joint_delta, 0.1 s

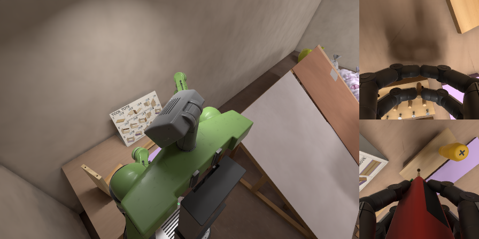R joints 32 27 66 15 53 -141 154, 537 -491 226, -2 -1 -100, -66 -75 2, 21, tips 19 -18 145, 18 19 146, -18 16 145, -18 -16 145. L joints -34 -52 80 76 48 -131 -113, 315 39 69, -1 0 -100, 97 -25 -1, 0, tips 18 7 130, 18 -6 130, -18 -9 131, -18 10 131. Torso joints 731. Base. Camera -171 251 1158, 47 -49 -74, -70 -71 3

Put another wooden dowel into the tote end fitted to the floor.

R500500501499501499501485t498535479i505450465m505453463r505547463 L586556488453497504486500t500498499i500503498m500507497r500493497 B500500500
